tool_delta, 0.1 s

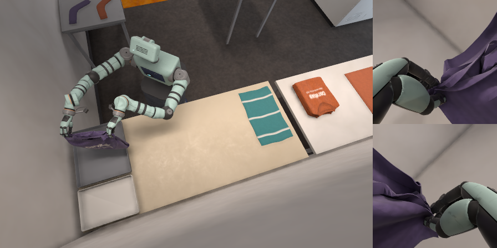R -657 1009 294, -11 76 -64, -13 -65 -75, 0, tips 14 36 103, 17 49 106, 2 48 105. L -409 1007 295, -17 77 -62, 21 64 74, 2, tips 14 -35 103, 18 -51 106, 5 -49 106. Base. Camera 1430, 2 94 34, 100 -3 0

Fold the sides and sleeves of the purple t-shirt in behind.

R500500500500500500499t503528483i499475487m501489493 L498500499500500500498t504471483i499525488m499513493
